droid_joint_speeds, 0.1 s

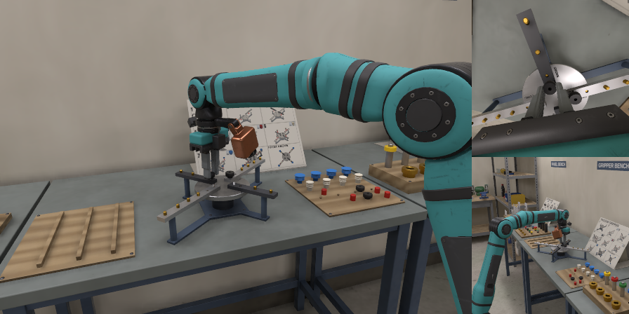R joints -18 17 79 0 84 168, 795 241 97, 0 0 -100, 51 -86 0, 23. Camera -25 487 412, 89 -35 -30, -37 -93 -2

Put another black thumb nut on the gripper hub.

[0.00, 0.00, 0.00, 0.00, 0.00, 0.00, 1.00]
